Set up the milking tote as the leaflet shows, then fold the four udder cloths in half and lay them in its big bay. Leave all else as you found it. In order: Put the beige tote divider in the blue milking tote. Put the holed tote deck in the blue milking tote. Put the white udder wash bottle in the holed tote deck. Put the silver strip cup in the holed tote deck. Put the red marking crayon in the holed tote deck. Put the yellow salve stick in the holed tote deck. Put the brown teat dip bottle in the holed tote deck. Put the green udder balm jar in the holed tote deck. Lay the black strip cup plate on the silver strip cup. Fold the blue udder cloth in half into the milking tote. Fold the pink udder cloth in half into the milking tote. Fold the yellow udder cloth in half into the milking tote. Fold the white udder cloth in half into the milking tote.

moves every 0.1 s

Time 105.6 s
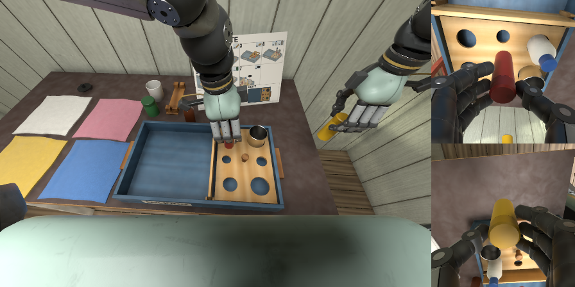C558 R583576318500600500494500400033t500475645i523523646m500526647r477522646e628499260 L510581313522597499506500600026t500523645i523481647m500478647r477481647e419496306 E500558

hold
hold
L501499498
hold
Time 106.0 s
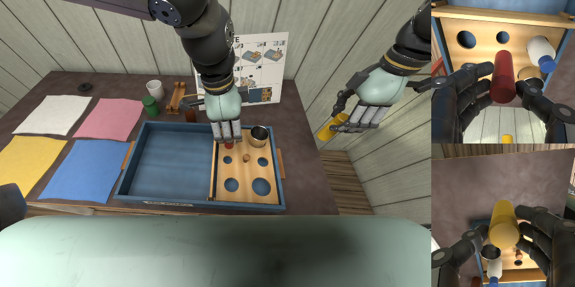C558 R584576318500600500494500400033t500475645i523523646m500526647r477522646e629500259 L511581313522597499506500600026t500523645i523481647m500478647r477481647e421496306 E500558

hold
hold
L498506499
L500514498500500501500
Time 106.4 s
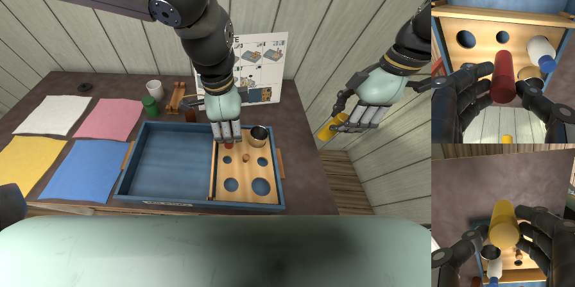C558 R584576318500600500494500400033t500475645i523523646m500526647r477522646e629499259 L511582313522597499506500600026t500523645i523481647m500478647r477481647e421496306 E500558

L502525497500500502500
L502533497500500503500
L501533497
L501529497501500502500
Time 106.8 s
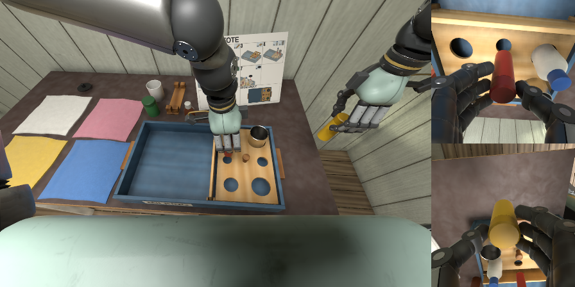C558 R584576318500600500494500400033t500475645i523523646m500526647r477522646e629500259 L512595312519598498506500600026t500523645i523481647m500478647r477481647e426502311 E500558

L499523498e510509507
L499518499e507507505
L499512499
L499508499
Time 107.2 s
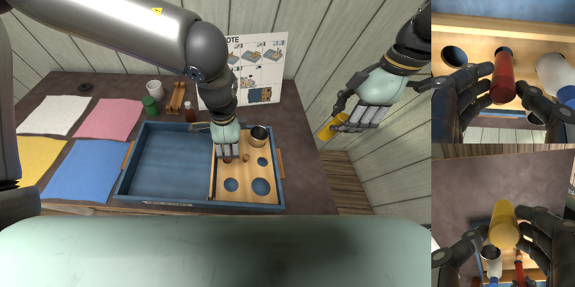C558 R584576318500600500494500400033t500475645i523523646m500526647r477522646e629499259 L512603312518598499506500600026t500523645i523481647m500478647r477481647e429505314 E500558

hold
L499500499
hold
hold
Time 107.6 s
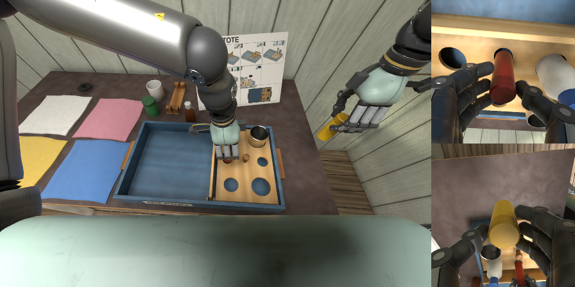C558 R584576318500600500494500400033t500475645i523523646m500526647r477522646e629499259 L512604312518598499506500600026t500523645i523481647m500478647r477481647e429506314 E500558

L499500499
L499501499
L499503499
L499505499
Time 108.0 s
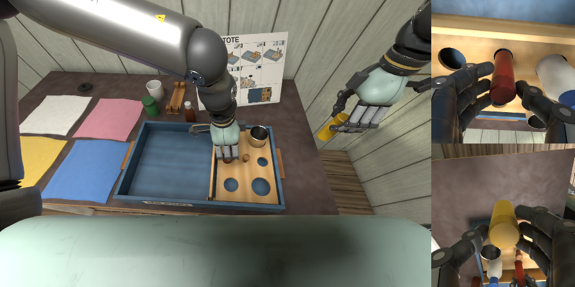C558 R584576318500600500494500400033t500475645i523523646m500526647r477522646e629500259 L512605312518598499506500600026t500523645i523481647m500478647r477481647e430506314 E500558

L499506499
L499507500
L499508500
L499510499
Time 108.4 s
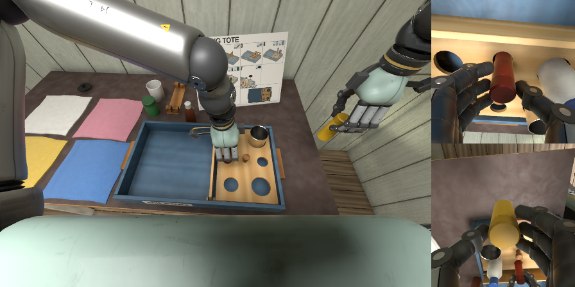C558 R584576318500600500494500400033t500475645i523523646m500526647r477522646e629499259 L512609312518598499506500600026t500523645i523481647m500478647r477481647e430509316 E500558

L498511499
L498512499
L498511499
L498510499
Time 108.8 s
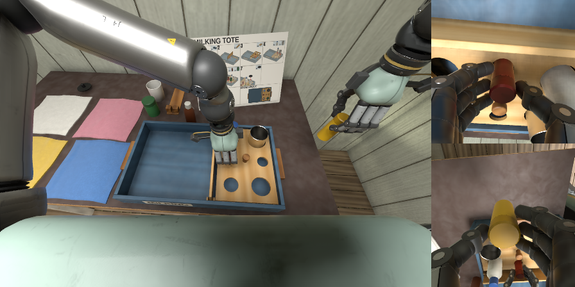C558 R584576318500600500494500400033t500475645i523523646m500526647r477522646e629499259 L512614312518598499506500600026t500523645i523481647m500478647r477481647e431512317 E500558

L499508498
L500505498
L500502499
hold
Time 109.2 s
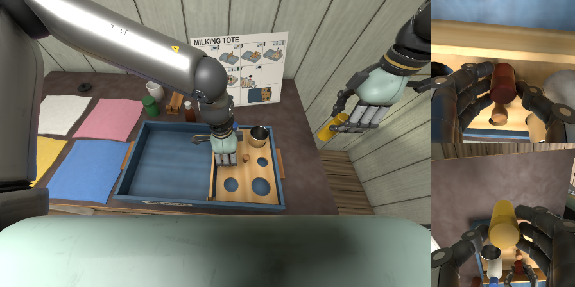C558 R584576318500600500494500400033t500475645i523523646m500526647r477522646e629499259 L512617312518598499506500600026t500523645i523481647m500478647r477481647e432514318 E500558

hold
Lm500501500
Lt500499500
Lt500501500m500499500
Li500499500r500499500
Lt500502500i500498500m500499500r500498500
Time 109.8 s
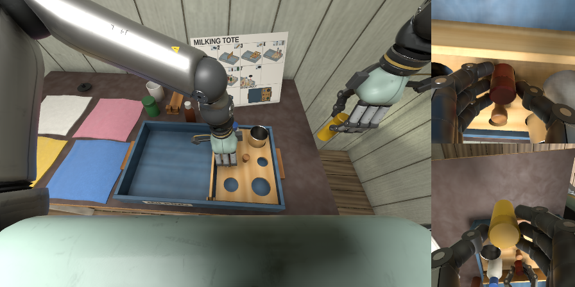C558 R584576318500600500494500400033t500475645i523523646m500526647r477522646e629499259 L512617312518598499506500600028t500524646i523480647m500477647r477481647e432514318 E500558

Lm500499500
Lt500503500i500496500m500497500r500496500
L499499499t500506500i500493500m500493500r500492500
Lm500494500
Lm500497500
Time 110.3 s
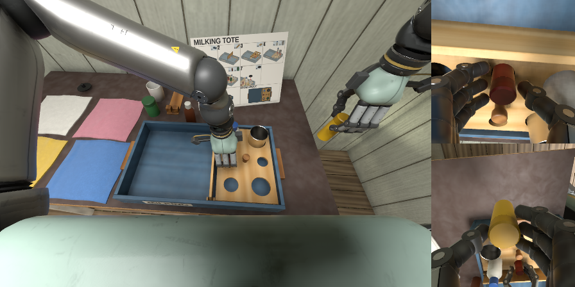C558 R584576318500600500494500400033t500475645i523523646m500526647r477522646e629499259 L512617312518598499506500600038t500528646i523474647m500472647r477474647e432514318 E500558

hold
Lm500501500
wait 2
R496500498 L498491499
R491501496 L497481499
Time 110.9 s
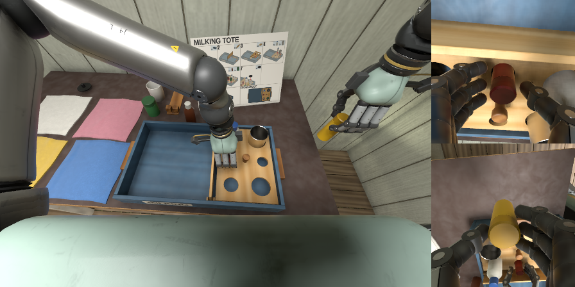C558 R584576317500600500494500400033t500475645i523523646m500526647r477522646e629499259 L512615312518598499506500600040t500530646i523472647m500472647r477472647e431513318 E500558

R486503494 L495468499e489481490
R481505493500500499500 L491459499i500499500m500499500r500499500e484475485
R479506493 L479462501t500502500i500498500m500498500r500498500e473478483
R479506493500500499500 L467470504t500500499i500499500m500499500r500499500e463486482
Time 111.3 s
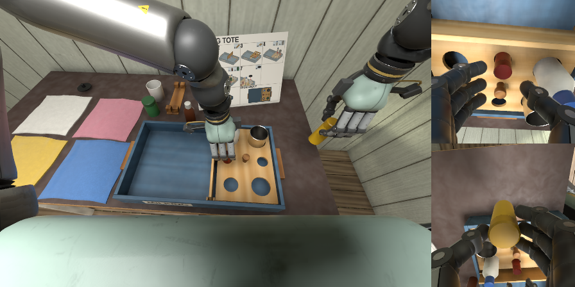C558 R577578315501600500494500400033t500475645i523523646m500526647r477522646e627498262 L507601312518598500506499600041t500530646i523472647m500471647r477472647e423504312 E500558

R479506494 L459476507t500504500i500496500m500496500r500496500e457492481
R479506493 L456481509t500500499i500499500m500499500r500499500e456495479
R479506493500500500500 L455485511t500504500i500496500m500496500r500496500e458499479
R480506493500500499500 L455489513t500501500i500499500m500499500r500499500e462502480
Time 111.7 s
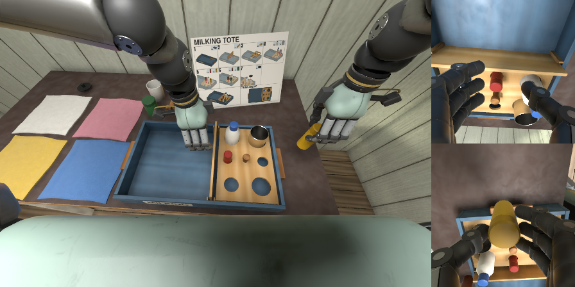C558 R568581313502600500494500400033t500475645i523523646m500526647r477522646e624495266 L489592317518598499506499600045t500532645i523469647m500469647r477469647e405501303 E500558

R479507494 L458493518500500501500t500504500i500496500m500496500r500496500e469503483
R479508495 L460496524500500502500t500501500i500499500m500499500r500499500e478504487
R481508496500500500500 L464499529500500503500t500505500i500496500m500496500r500496500e488504493
R482508497e488499517 L467501532500500504500t500501500i500499500m500499500r500499500e494503497
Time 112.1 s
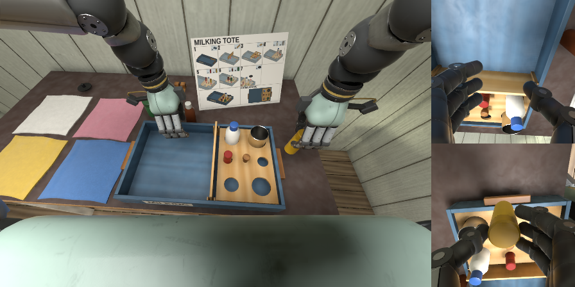C558 R560585311503600500494500400033t500475645i523523646m500526647r477522646e618493272 L472590327516599499506500600050t500535645i523467647m500467647r477467647e394503297 E500558

R483508498500500500500e489501518 L470503532500500504500t500505500i500496500m500496500r500496500e499502500
R483509498 L471505534501500503500t500501500i500499500m500499500r500499500e501502502
R482509498 L471506534501500503500t500505500i500496500m500496500r500496500
R481509498 L469506535501500503500t500501500i500499500m500499500r500499500
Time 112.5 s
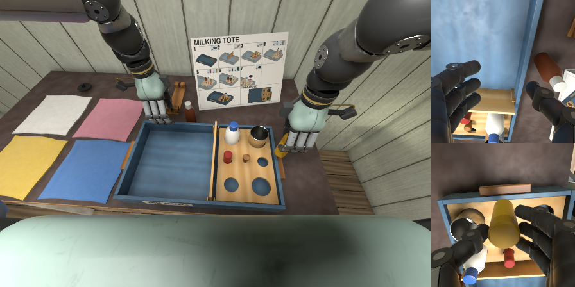C558 R552589310503600500494500400033t500475645i523523646m500526647r477522646e613492279 L459592342512599499506500600055t500537645i523464647m500464647r477464647e393505297 E500558

R483510498 L469506535501499503500t500505500i500496500m500496500r500496500
R484511498 L469506535501499504500t500501500i500499500m500499500r500499500
R487512499 L470505535501500504500t500505500i500495500m500496500r500495500
R491513500 L471504534501500503500t500501500i500498500m500499500r500499500
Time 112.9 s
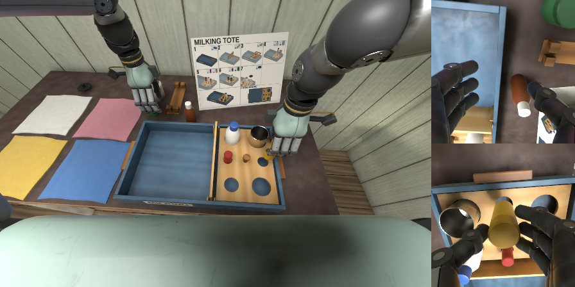C558 R545595310504600500494500400033t500475645i523523646m500526647r477522646e607492286 L445595358507600499506500600061t500540645i523461647m500461647r477461647e396506300 E500558

R495513499 L471505533501500503500t500504500i500495500m500495500r500496500
R497513498 L471505534501500504500t500501500i500499500m500498500r500499500e519502514
R499512499 L471504534t500505500i500496500m500495500r500495500e523503516
R501512500 L472504533501500503500t500502500i500499500m500499500r500498500
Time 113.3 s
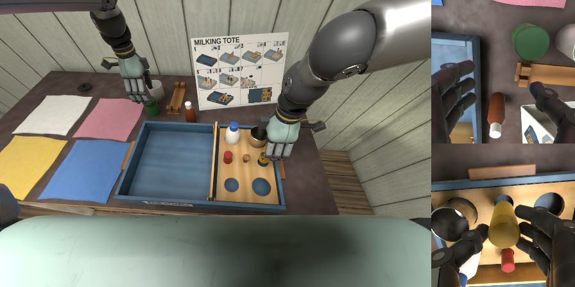C558 R543601310503600500494500400033t500475645i523523646m500526647r477522646e605495290 L432598373503600499506501600067t500543645i523458647m500458647r477458647e403508305 E500558

R501509500 L478504525501500503500t500505500i500496500m500496500r500496500
R500505499 L485502516
R500502498 L492500507
hold
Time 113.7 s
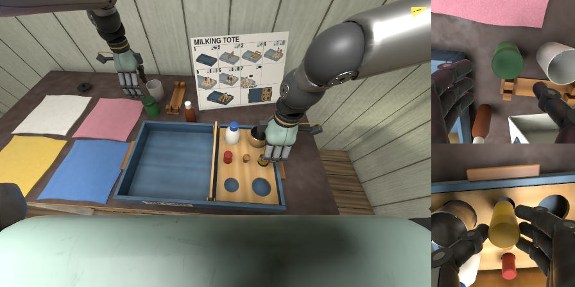C558 R543603310503600500494500400033t500475645i523523646m500526647r477522646e605496292 L425599382501600500506500600074t500547645i523455647m500455647r477455647e408510309 E500558

hold
hold
hold
hold
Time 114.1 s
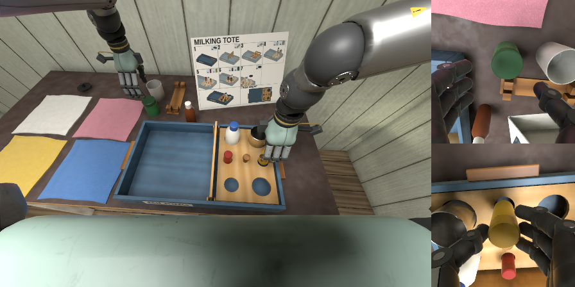C558 R543603310503600500494500400033t500475645i523523646m500526647r477522646e605496292 L425599382501600500506500600075t500547645i523455647m500454647r477455647e408510309 E500558

R501500499
L501500499
hold
hold
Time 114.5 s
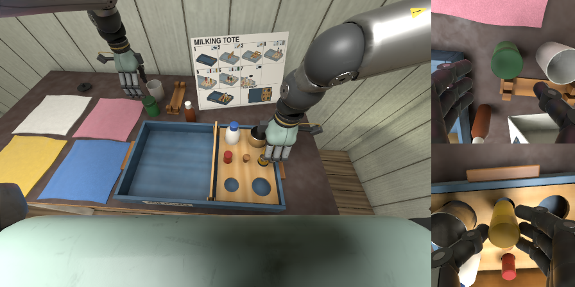C558 R544604310503600500494500400033t500475645i523523646m500526647r477522646e605496292 L425599382501600500506500600075t500547645i523455647m500454647r477455647e408510309 E500558

R500499500
Re497497501
hold
hold
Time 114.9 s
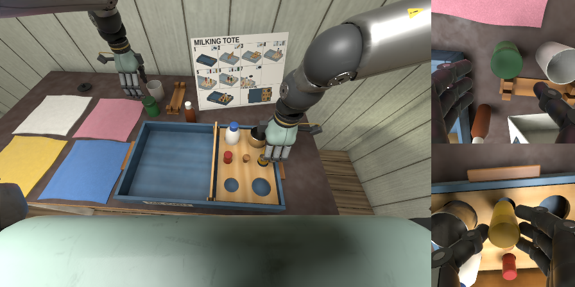C558 R544604311503600500494500400033t500475645i523523646m500526647r477522646e605496292 L425599382501600500506500600075t500547645i523455647m500454647r477455647e408510309 E500558

R500500498
R501501497
R501502496
R501503496
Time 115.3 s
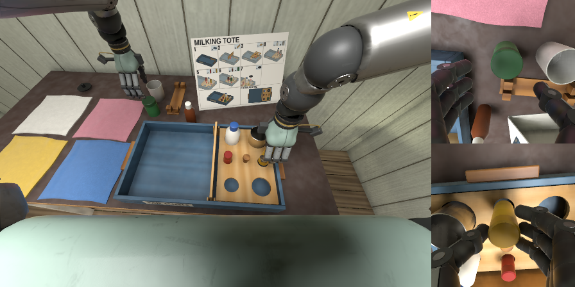C558 R544605310503600500494500400033t500475645i523523646m500526647r477522646e605496292 L425600382501600500506500600075t500547645i523455647m500454647r477455647e408510309 E500558

R500505497
R500507498
R500509499
R500510499
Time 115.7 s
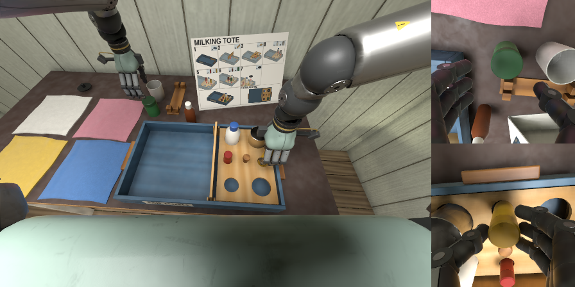C558 R544608310503600500494500400033t500475645i523523646m500526647r477522646e604498294 L425599382501600500506500600075t500547645i523455647m500454647r477455647e408510310 E500558

R500511499
R500513500e499514511
R501514499e502520512
R501513499e502518510
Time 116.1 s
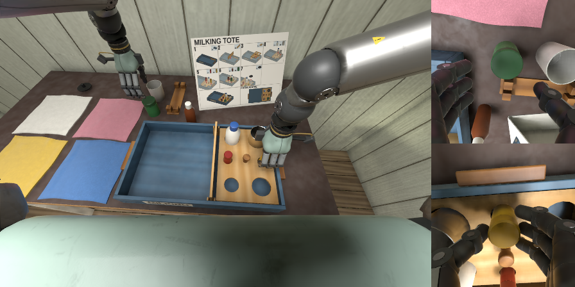C558 R544614310503600499494500400033t500475645i523523646m500526647r477522646e604503298 L425599382501600500506500600075t500547645i523455647m500454647r477455647e408510309 E500558

R501510499
R500506499
R500502499
hold
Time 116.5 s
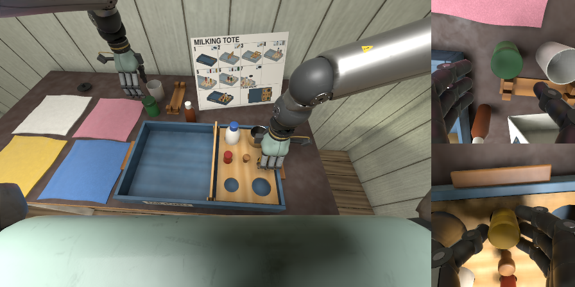C558 R544617310503600500494500400033t500475645i523523646m500526647r477522646e605506300 L425599382501600500506500600075t500547645i523455647m500454647r477455647e408510309 E500558

hold
Rt500501499
Rt500501500m500499500
Rt500499500m500501500
Ri500501500r500501500
R500500499t500498500i500502500m500501500r500502500
Rm500502500
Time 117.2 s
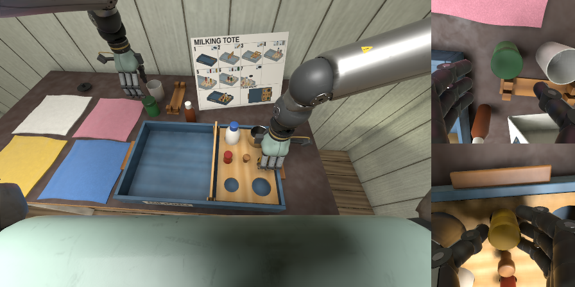C558 R544617310503600500494500400036t500474645i523524647m500527647r477523646e605506300 L425599382501600500506500600075t500547645i523455647m500454647r477455647e408510309 E500558

Rt500496500i500504500m500503500r500504500
Rt500493500i500507500m500506500r500507500
Rt500494500m500504500
Rm500501500
